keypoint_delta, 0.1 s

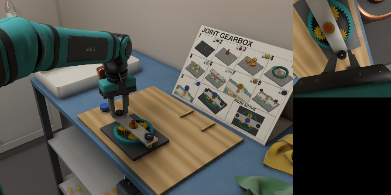R -95 523 786, 0 100 -2, -88 -1 -47, 35. Camera 591, 0 51 86, 100 1 0

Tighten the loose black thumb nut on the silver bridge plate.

R500501500478500522522499478
